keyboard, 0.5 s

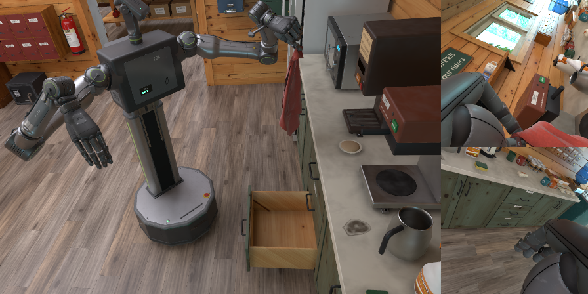R -490 687 873, 0 100 0, 63 0 -78, 114, tips 18 -13 147, 25 124 148, 5 125 149, -15 125 145, -33 123 122. L 274 567 1322, 65 72 -27, -20 49 85, 0, tips 15 -44 149, 20 -61 149, 7 -53 75, -12 -51 66, -26 -50 61. Camera 1947, -6 63 78, 100 10 0

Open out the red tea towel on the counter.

L> d72 r1 w29 i3 q8 j2
